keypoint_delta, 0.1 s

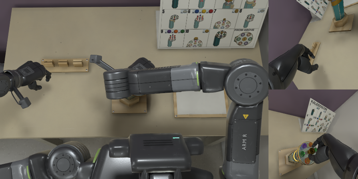R 20 862 319, 0 100 0, 65 0 76, 16, tips 15 26 125, 16 69 126, 6 44 70, -10 41 62, -21 41 56. L -329 963 333, -1 100 0, -65 -1 -76, 13, tips 15 -27 125, 15 -67 125, 7 -44 74, -10 -40 66, -21 -39 60. Base. Camera 1091, 1 95 31, 100 -1 0

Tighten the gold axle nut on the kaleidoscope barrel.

R500500500505500505496500495t485506500i514494500m500500500r500500500l500500499 L500500500503500503497500496i500501500m500500500r500500500l500500500
